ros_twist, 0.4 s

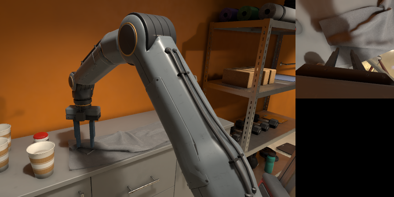R 580 -423 917, 0 0 -100, -99 -17 0, 47. Camera 190 274 1349, 17 -94 -28, -98 -19 3

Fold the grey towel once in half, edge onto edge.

twist: {linear: {x: 0.005, y: -0.031, z: -0.074}, angular: {x: 0.00, y: 0.00, z: 0.00}}
gripper: {position: 0.047}
